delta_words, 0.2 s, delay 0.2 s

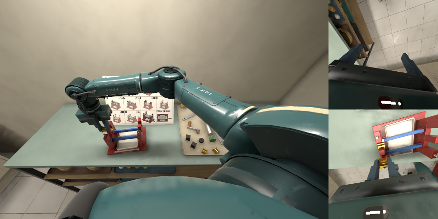R -275 407 307, 0 100 0, 99 0 14, 22. L -486 310 -89, 0 100 0, -48 0 -88, 110. Base. Head -31 43. Camera 563, 0 69 73, 100 0 0

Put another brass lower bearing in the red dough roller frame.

R right 2 down 7 away 2 tipaway 0 close 22 L right 1 up 1 B500500500
